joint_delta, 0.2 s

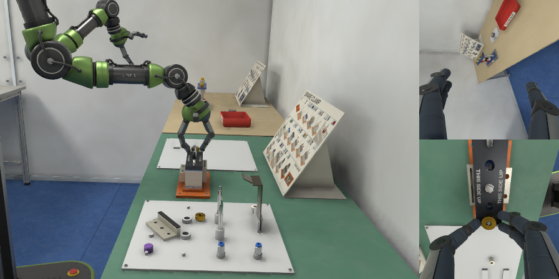R joints -1 8 80 -9 -49 -166, 582 -220 910, 0 0 -100, -99 16 0, 30, tips 0 -24 145, 12 23 147, -12 23 146. L joints 35 -4 130 0 -106 0, 469 490 1170, 71 50 -50, -41 -28 -87, 126, tips 0 75 145, 12 -74 147, -12 -74 147. Torso joints 806. Base. Camera 297 -1366 1282, 27 92 -28, 96 -27 4

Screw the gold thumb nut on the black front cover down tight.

R498501500494498509492t500504500i500495500m500495500 B500500500
